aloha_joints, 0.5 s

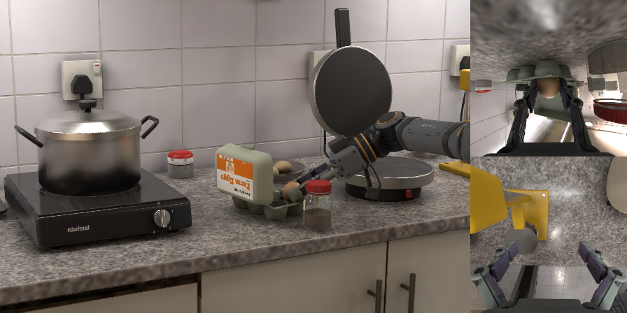R joints 50 0 55 0 -105 0, 641 -217 175, 0 0 -100, 0 -100 0, 106. L joints 10 5 75 -53 -67 -100, 549 435 52, 33 79 -52, -92 40 3, 40. Torso joints 833. Camera -771 1203 467, 88 -42 -22, -43 -90 0
[0.178, 0.095, 1.308, -0.918, -1.165, -1.751, 0.37, 0.880, 0.000, 0.957, 0.000, -1.836, 0.000, 1.00, 0.833]

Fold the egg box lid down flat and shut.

[0.181, 0.096, 1.294, -0.921, -1.155, -1.739, 0.33, 0.883, -0.001, 0.951, -0.001, -1.834, 0.000, 1.00, 0.833]
